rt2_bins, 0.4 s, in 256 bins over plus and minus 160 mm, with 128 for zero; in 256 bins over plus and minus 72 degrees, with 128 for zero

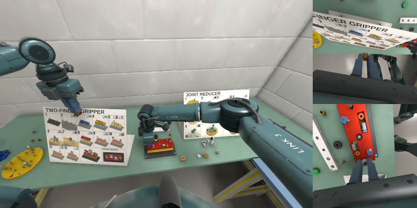R 423 75 93, 0 0 -100, -98 -21 0, 14. L 393 349 329, 0 0 -100, -1 -100 0, 12. Base. Head 5 38. Camera 115 8 596, 78 7 -62, 9 -100 0

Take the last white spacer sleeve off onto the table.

0 126 106 144 128 128 128 255 128 128 128 128 128 128 255 128 128 128 128 128
